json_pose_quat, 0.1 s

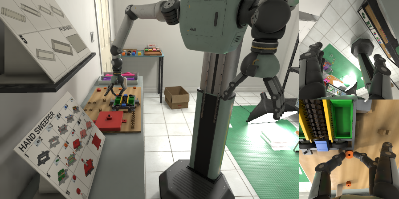R 235 -584 850, 4 -3 -100, 78 -63 4, 18, tips 0 -18 145, 23 88 141, 0 17 146, -23 78 145. L 455 359 1159, 0 0 -100, 0 -100 0, 126, tips 0 76 145, 23 -74 147, 0 -74 147, -23 -74 147. Base. Camera 1032 502 1400, -66 -63 -41, -69 72 0
{"right": {"position": [0.235, -0.584, 0.850], "rotation": [0.019, 0.902, 0.430, 0.010], "gripper": 0.018, "thumb": [0.000, -0.018, 0.145], "index": [0.023, 0.088, 0.141], "middle": [0.000, 0.017, 0.146], "ring": [-0.023, 0.078, 0.145]}, "left": {"position": [0.455, 0.359, 1.159], "rotation": [0.000, 1.000, 0.000, -0.001], "gripper": 0.126, "thumb": [0.000, 0.076, 0.145], "index": [0.023, -0.074, 0.147], "middle": [0.000, -0.074, 0.147], "ring": [-0.023, -0.074, 0.147]}, "base": [0.000, 0.000, 0.000]}

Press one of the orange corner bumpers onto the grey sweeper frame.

{"right": {"position": [0.235, -0.583, 0.850], "rotation": [0.020, 0.902, 0.431, 0.011], "gripper": 0.003, "thumb": [0.000, -0.011, 0.142], "index": [0.023, 0.089, 0.141], "middle": [0.000, 0.007, 0.142], "ring": [-0.023, 0.079, 0.145]}, "left": {"rotation": [0.001, 1.000, 0.000, -0.001]}}
